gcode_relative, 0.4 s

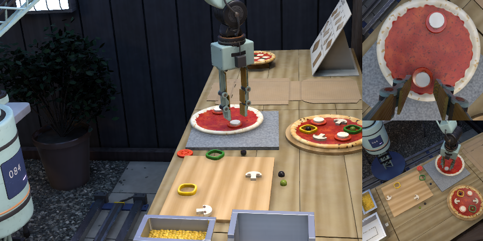R 749 412 77, 0 0 -100, 81 59 0, 50. Camera 973 -1309 780, -22 90 -39, 98 20 -8

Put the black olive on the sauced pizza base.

G91 G1 X33.1 Y-60.4 Z28.0 A0.2 B0.1 C11.3 S34.0
